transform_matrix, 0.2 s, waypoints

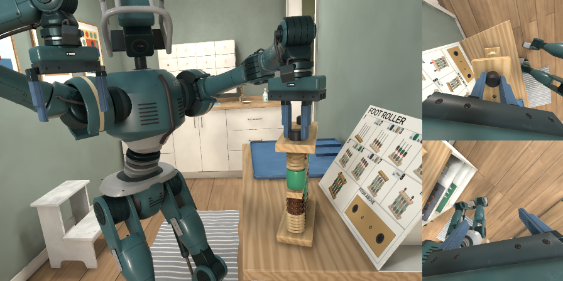R 259 -326 346, 0 0 -100, 0 -100 0, 110. L 566 10 258, 0 1 -100, -100 -4 0, 28. Base. Camera 841 -560 408, -66 71 -25, 74 67 -7
right matrix: 1.000 0.000 0.001 0.259 0.000 -1.000 0.000 -0.326 0.001 0.000 -1.000 0.346; gripper: 0.110
left matrix: 0.037 -0.999 0.002 0.566 -0.999 -0.037 0.011 0.010 -0.011 -0.002 -1.000 0.258; gripper: 0.028
base: 0.000 0.000 0.000

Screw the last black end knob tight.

right matrix: 1.000 0.000 0.001 0.259 0.000 -1.000 0.000 -0.326 0.001 0.000 -1.000 0.345
left matrix: 0.047 -0.999 0.000 0.566 -0.999 -0.047 0.011 0.010 -0.011 0.000 -1.000 0.258; gripper: 0.045
